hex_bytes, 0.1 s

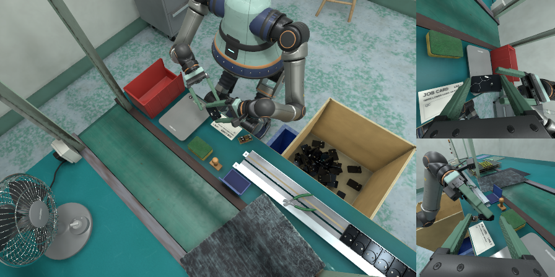R -67 798 557, 42 45 -79, -91 25 -34, 64. L -50 822 525, -79 53 30, -39 -82 42, 68. Camera 964, -8 89 45, 100 9 0

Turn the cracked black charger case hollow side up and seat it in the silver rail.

7FE80182E800800800333800800800800800800440
